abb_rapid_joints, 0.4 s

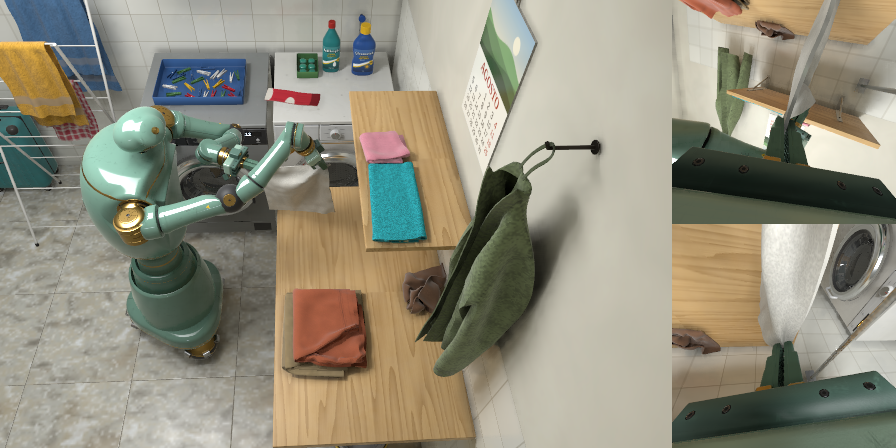R joints 104 -9 -42 40 80 -114 -125, 694 11 1147, 47 17 -87, -34 94 0, 3. L joints 66 23 -63 143 26 -108 -88, 474 18 1132, 93 -38 -3, 38 93 0, 3. Torso joints 272. Base. Camera 629 -1237 2450, 6 60 -80, 100 -5 3
T_ROB_R: MoveAbsJ [104.0,-9.3,-41.8,40.4,80.3,-114.3,-125.0], vmax, fine, tool0;
T_ROB_R: g_MoveTo 3.4;
T_ROB_L: MoveAbsJ [65.5,22.8,-62.8,143.4,25.7,-107.6,-87.8], vmax, fine, tool0;
T_ROB_L: g_MoveTo 2.7;
Set_torso [271.7];
Set_base [0.0,0.0,0.0];

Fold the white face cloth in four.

T_ROB_R: MoveAbsJ [102.8,-8.7,-40.6,38.7,81.5,-112.0,-135.0], vmax, fine, tool0;
T_ROB_R: g_MoveTo 0.8;
T_ROB_L: MoveAbsJ [63.6,19.1,-65.0,141.5,22.0,-111.6,-86.3], vmax, fine, tool0;
T_ROB_L: g_MoveTo 0.5;
Set_base [0.0,0.1,0.0];
